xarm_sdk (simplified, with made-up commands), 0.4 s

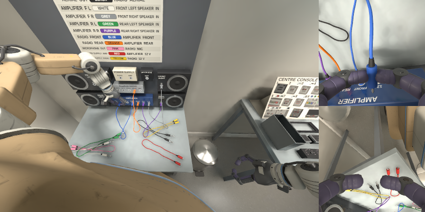R 315 -217 171, 12 42 -90, -96 27 0, 20, tips 0 -19 130, 0 18 131. L 382 458 172, 14 -8 -99, -22 97 -11, 6, tips 0 12 128, 0 -11 129. Base. Head 26 50. Camera 85 34 711, 57 28 -77, 43 -90 0
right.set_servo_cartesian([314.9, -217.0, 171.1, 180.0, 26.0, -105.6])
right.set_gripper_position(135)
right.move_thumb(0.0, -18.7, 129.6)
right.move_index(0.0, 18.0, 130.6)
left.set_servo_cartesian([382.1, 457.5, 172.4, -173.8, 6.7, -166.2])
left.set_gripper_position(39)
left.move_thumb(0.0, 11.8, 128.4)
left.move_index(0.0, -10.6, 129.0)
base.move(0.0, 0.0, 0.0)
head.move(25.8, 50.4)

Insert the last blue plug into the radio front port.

right.set_servo_cartesian([315.1, -217.1, 170.9, 179.9, 26.1, -105.5])
right.set_gripper_position(137)
right.move_thumb(0.0, -18.9, 129.7)
right.move_index(0.0, 18.2, 130.7)
left.set_servo_cartesian([429.7, 423.6, 220.5, -168.1, 5.7, -155.0])
left.set_gripper_position(0)
left.move_thumb(0.0, -1.2, 120.4)
left.move_index(0.0, 9.7, 115.7)
